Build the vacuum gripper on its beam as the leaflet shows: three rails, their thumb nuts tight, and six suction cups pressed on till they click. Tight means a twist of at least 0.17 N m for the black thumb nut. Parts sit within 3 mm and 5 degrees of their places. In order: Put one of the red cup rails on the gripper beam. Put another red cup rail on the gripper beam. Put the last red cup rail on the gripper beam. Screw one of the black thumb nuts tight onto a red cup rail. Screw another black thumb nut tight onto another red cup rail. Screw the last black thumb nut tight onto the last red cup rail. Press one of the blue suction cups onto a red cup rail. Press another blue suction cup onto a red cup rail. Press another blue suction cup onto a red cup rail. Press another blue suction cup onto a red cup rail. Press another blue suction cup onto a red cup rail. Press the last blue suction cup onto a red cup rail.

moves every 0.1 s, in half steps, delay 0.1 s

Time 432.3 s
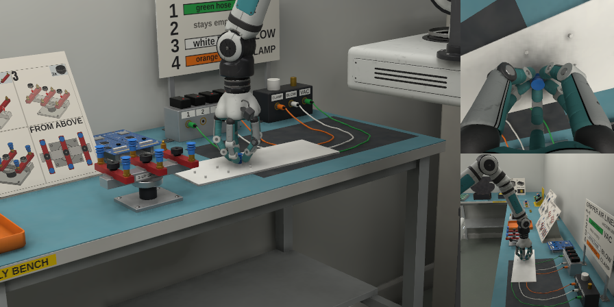C516 R502623673500600500423500564019t500483647i517495647m510514647r490514647l483494647e547472649

Rt500505500i495502500m497496500r503495500l505502500
Rt500500499i499500500m500500499r501499499l503501500
Rt500506496i491502495m495493495r506492494l508503495
Rt500511493i483505489m490486490r511485489l515505490
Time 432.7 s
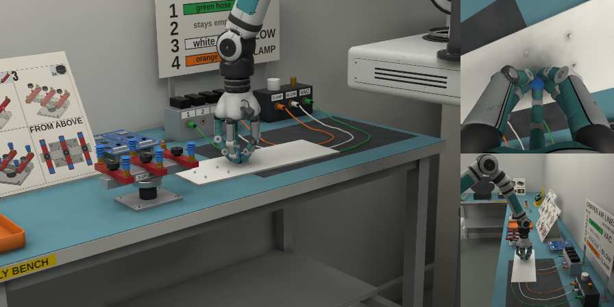C516 R502622673500600500423500564015t500485647i515495648m509513647r491512648l485495648e547472649

Rt500515491i479507485m487482486r513481485l520507485
Rr512482486
Ri481507487m488484487r511484487l519506487
Rt500512493
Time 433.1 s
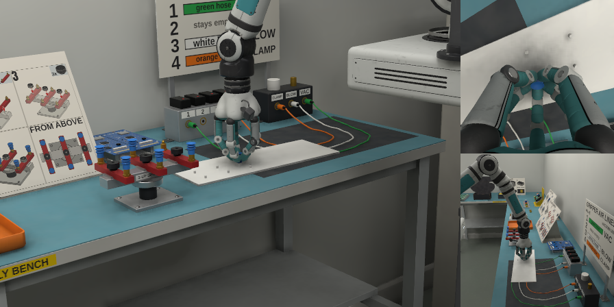C516 R502623673500600500423500564008t500488645i513496646m508511645r494509646l487496646e547472649

hold
hold
R502484501
R502468501
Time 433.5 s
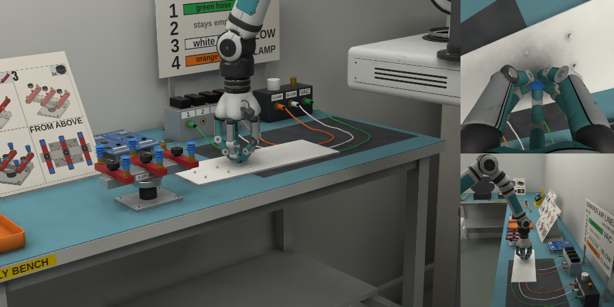C516 R502622673500600500423500564010t500487645i513495646m508511646r493510646l487496646e547472649

R501444498
R495424492
R476412474500496500500
R455416456501494498500
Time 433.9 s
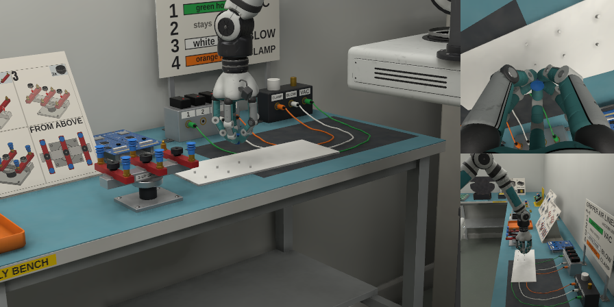C516 R501609672500600500423500564011t500486646i513495646m508512646r492511646l487496646e552464645

R432430436501494498500
R420448423500494500500i481508487m489483488r512482487
R413466417498494499500
R412480416498494499500
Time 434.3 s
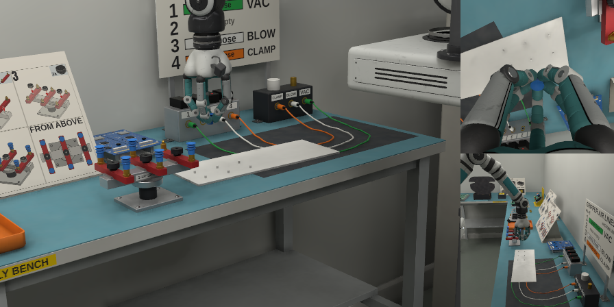C516 R484595657501600501420500560011t500486646i513496646m508512646r492511646l487496646e553459635

R418492421
R428500429499496502500
R447506446
R468508465
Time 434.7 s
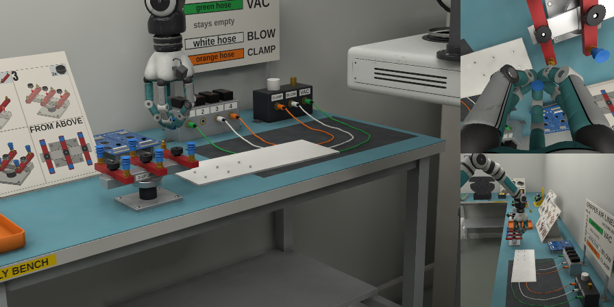C516 R466594640501600500418501557012t500486646i513496646m508512646r492511647l487496646e544465627

R485504484
hold
hold
hold
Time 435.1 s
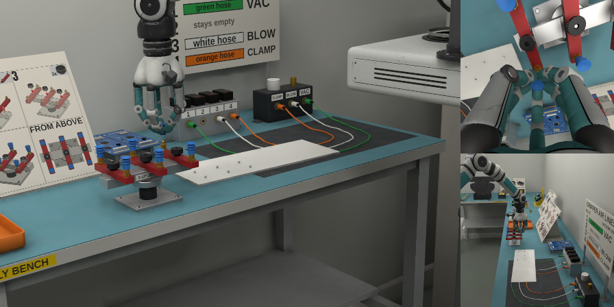C516 R463595637501600500418501557012t500486646i513496646m508512646r492511647l487496646e541469625

R504508501
R502518501
R502518501i481508487m489482487
R502512501
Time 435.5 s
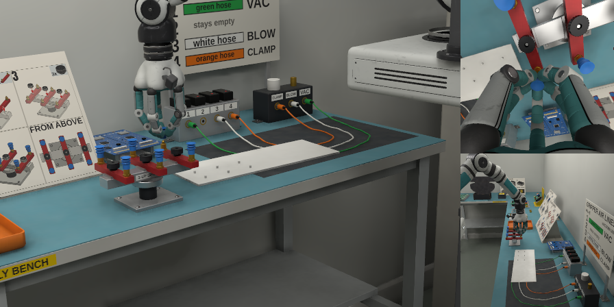C516 R463598637501600500418501557012t500486646i513496646m508512646r492511647l487496646e541470625

R504510501
R504512500
R503512499
R503514499
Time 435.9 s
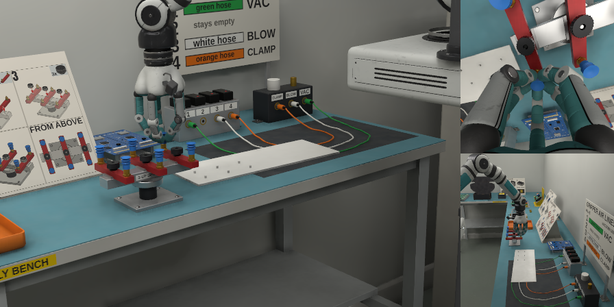C516 R463600637501600500418500557011t500486646i513496646m508512646r492511646l487496646e539471625

R504516500
R504514501
R504514501499500497500
hold
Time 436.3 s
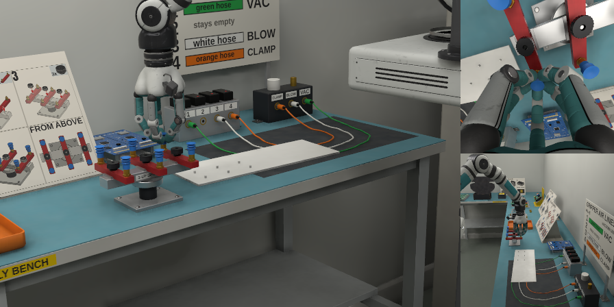C516 R463601637501600500418500557011t500486646i514496646m508512646r492511646l487495646e539472625

Rt500514492i480507487m488483487r513482486
R504512501
R504508501
R504502500
R504496500
R504492501
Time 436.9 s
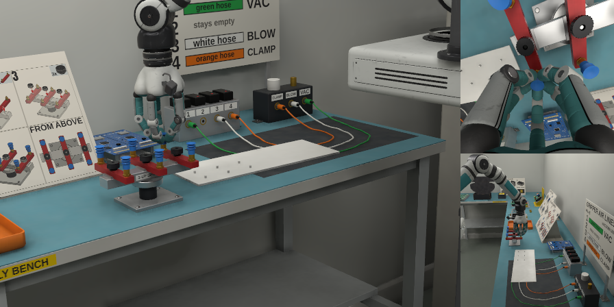C516 R463601637501600500418501557011t500486646i514495646m508512646r492511646l487495646e539472625

hold
hold
Rt500507496i489504494m494491494r507490494l510503494
R504494500t500499500i499500500m500499500r500499500l501500500
R504496500i501500500m500501500r500501500l499500500
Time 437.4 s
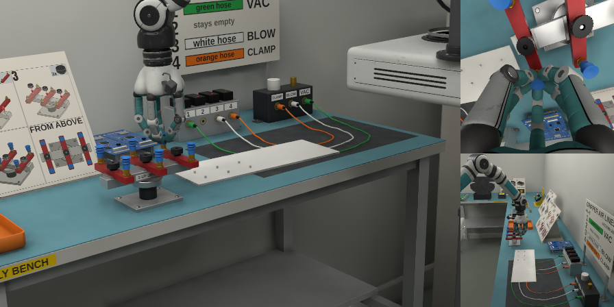C516 R463600637502600500418502557012t500485646i514495647m509512646r492512647l486495646e539471625

R504498500r500500499
Rt500500499i500500499m500500499r500500499l500500499
R504496501t500499499i500500499m500500499r499500499l499500499
R504486501501500503500t500495499i504498499m503503499r497504499l495498499
R504476500502500507500t500491500i509497499m506507499r494508499l491497500
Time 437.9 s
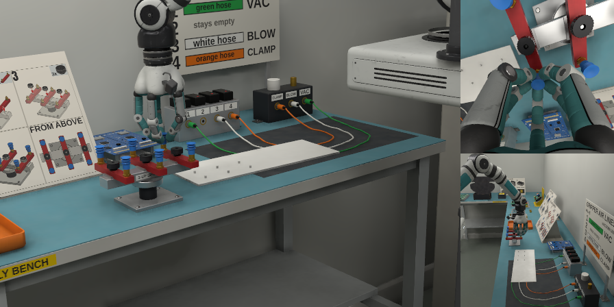C516 R463600637501600500418501557017t500483646i517494647m510514646r491513646l485495646e539471625

R504458500501500509500t500489501i512496499m507510500r493510500l489497501
R504444500501500513500t500489501i512497500m507510501r492510501l488496501
R509432499505500534500t500489501i511497501m507510501r493509501l488496501
R514428497508500552500t500489500i510497501m507509501r493509501l488496501
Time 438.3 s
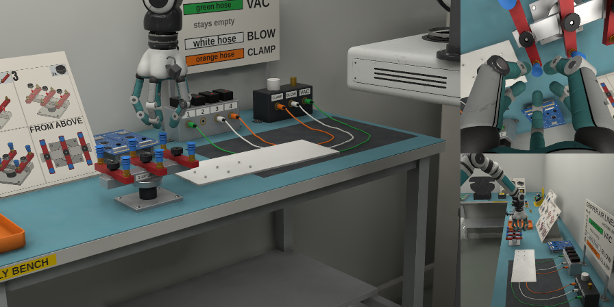C516 R463590637491600501418492557043t500470646i529491646m517524646r483524646l472491646e545464624

R520426497508500558500t500489500i510497500m507509500r493509500l489496500
R523432496508500558500t500489500i511496500m507509500r493510500l489497500
R522438498508500554500t500489500i511496500m507510500r493510500l489497500
R522450499507500545500t500489500i511496500m507510500r493510500l489497500
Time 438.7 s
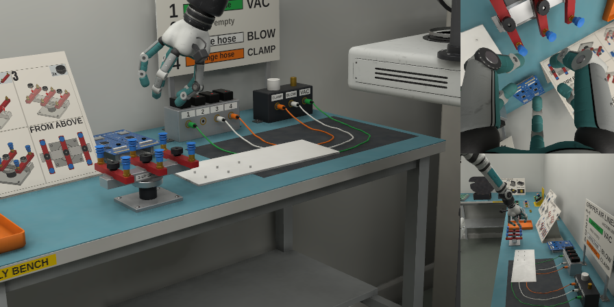C516 R466574637449586508430454555071t500456647i541487646m526535647r475535647l459487647e565448621

R520462499506500536500t500489500i511497500m507510500r493509500l489496500
R518466498503500531500t500489500i511497500m507509500r493509500l488496500
R518466498504500529500t500489500i511496500m507509500r493509500l488496500
R524466498504500525500t500489500i511496500m507509500r493510500l489496500
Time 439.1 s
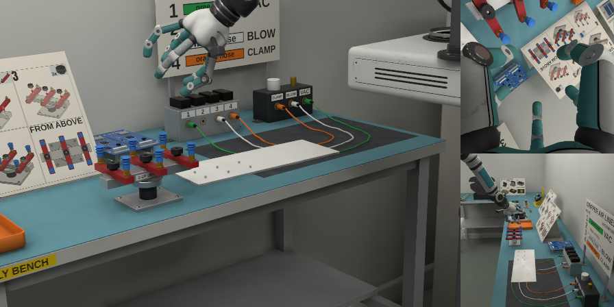C516 R469565636428569511446435553099t500442647i554483646m534546647r466546647l445482647e576442619

R529466498503500520500t500489500i511496500m507510500r493510500l489496500
R522474499501500513500t500489500i511496500m507510500r493510500l489497500
Rt500489500i511497500m506509500r493509500l489497500
Rt500489500i511497500m506509500r493509500l489497500
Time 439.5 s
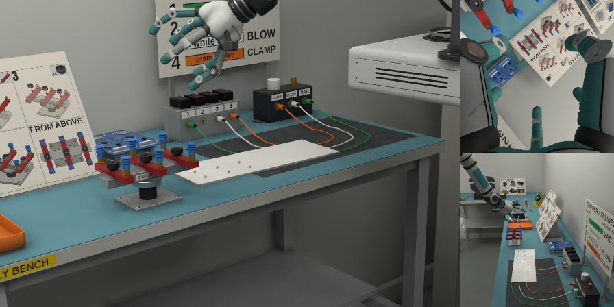C516 R473559636420559513455427552128t500428647i568478647m543558647r458558647l432478647e582440618

Rt500489500i511497500m506509500r494509500l489496500
Rt500491500i511496500m507509500r494509500l489496500
Rt500493500i509497499m505507499r495507499l492497499
Rt500495500i505498500
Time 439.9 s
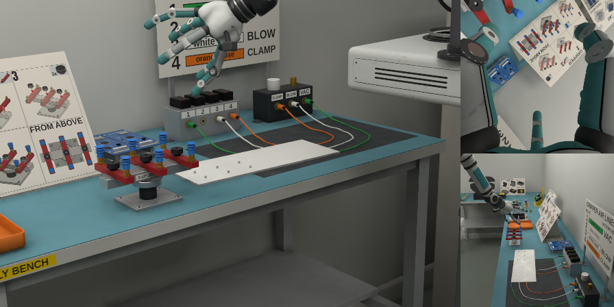C516 R473559636420559513455427552156t500414647i582473647m551570647r449570647l417473647e582440618

Rm501502500
Rr499501500l499500500
hold
hold
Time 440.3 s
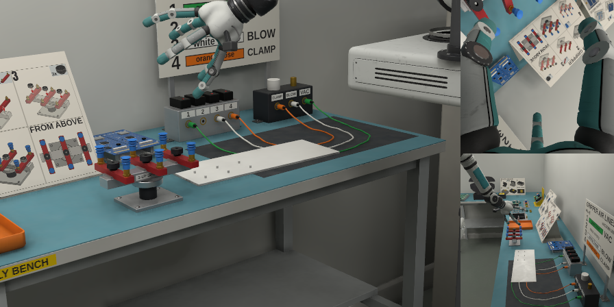C516 R473559636420559513455427552158t500410647i586472647m553573646r447573646l414472646e582440618

hold
hold
hold
hold
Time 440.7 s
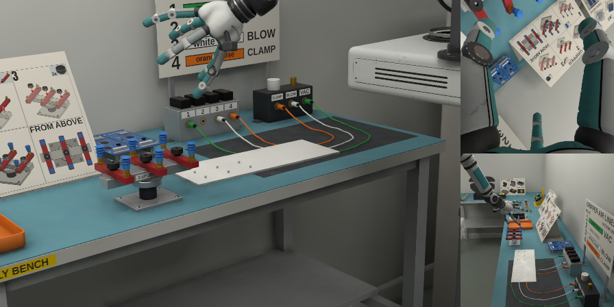C516 R473559636420559513455427552158t500410647i586472647m553573647r447573646l414472646e582440618

done
